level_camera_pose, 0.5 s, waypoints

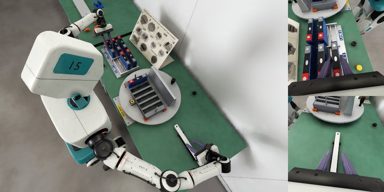R 369 1024 155, -28 82 50, 87 0 49, 44. L -218 1011 916, 25 87 -43, -86 0 -50, 34. Base. Camera 1096, 6 90 43, 100 -6 0
R592756289472582550587500549044 L446753479525587457414500450034 B500500500

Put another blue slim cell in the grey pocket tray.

L446748479525587457413500450000
